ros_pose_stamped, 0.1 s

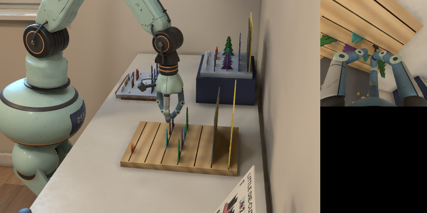R 433 -138 102, 0 0 -100, 2 100 0, 10, tips 0 -24 146, 6 4 145, -7 5 145. Base. Camera 629 -1349 712, -17 89 -43, 98 17 -3
pose: {position: {x: 0.4326, y: -0.1383, z: 0.1017}, orientation: {x: 0.008, y: 1.000, z: 0.000, w: 0.001}}
gripper: {position: 0.0103}
thumb: {thumb_x: 0.0000, thumb_y: -0.0236, thumb_z: 0.1463}
index: {index_x: 0.0056, index_y: 0.0040, index_z: 0.1446}
middle: {middle_x: -0.0074, middle_y: 0.0049, middle_z: 0.1452}
base: {forward: 0.0000, left: 0.0000, turn_left: 0.000}

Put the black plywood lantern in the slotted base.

pose: {position: {x: 0.4325, y: -0.1382, z: 0.1065}, orientation: {x: 0.008, y: 1.000, z: 0.001, w: 0.001}}
gripper: {position: 0.0166}
thumb: {thumb_x: 0.0000, thumb_y: -0.0238, thumb_z: 0.1463}
index: {index_x: -0.0128, index_y: 0.0022, index_z: 0.1342}
middle: {middle_x: 0.0110, middle_y: 0.0029, middle_z: 0.1348}
base: {forward: 0.0000, left: -0.0001, turn_left: 0.000}
